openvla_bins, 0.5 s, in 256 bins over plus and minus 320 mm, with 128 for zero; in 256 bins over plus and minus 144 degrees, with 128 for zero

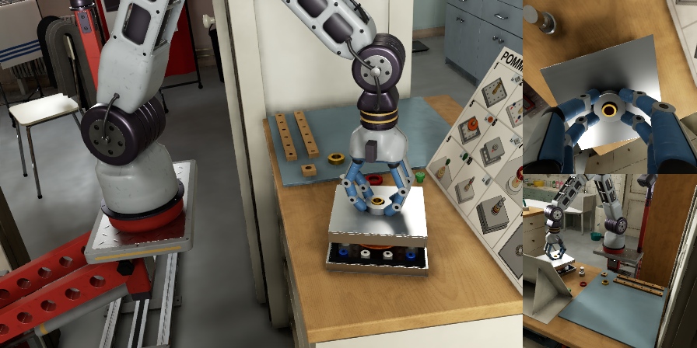R 207 48 914, 10 87 48, 89 14 -44, 26, tips 19 -21 146, 18 21 146, -18 23 145, -18 -23 145. Base. Camera 600, -11 -87 -48

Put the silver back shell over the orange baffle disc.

129 138 134 128 128 128 23 128 128 128 128 128 128 128 128 128 128 128 128 128 128 128
